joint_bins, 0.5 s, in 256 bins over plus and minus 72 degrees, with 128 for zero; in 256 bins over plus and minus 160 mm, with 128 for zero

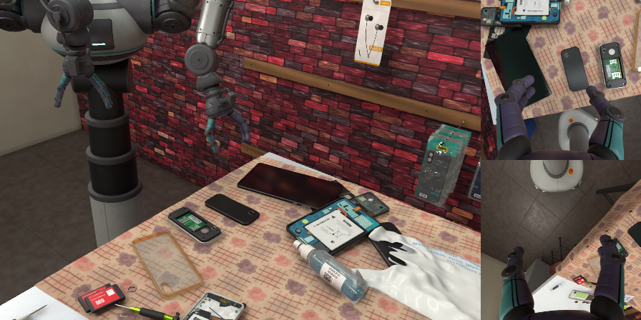R joints 137 -3 49 104 -39 -50 -21, 276 12 200, 0 0 -100, 0 100 0, 83, tips 0 -50 96, 8 49 97, -8 49 97. L joints 141 28 -2 128 53 35 35, 323 303 132, 39 32 -87, 45 -89 -13, 60, tips 0 36 97, 8 -36 97, -8 -36 97. Torso joints 314. Camera 1132 229 530, -87 10 -48, 10 99 3

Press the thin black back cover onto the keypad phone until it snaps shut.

128 128 128 128 128 128 128 255 128 128 128 128 128 128 128 128 128 75 125 153 94 108 159 165 196 128 128 128 128 128 128 128 128 128 128
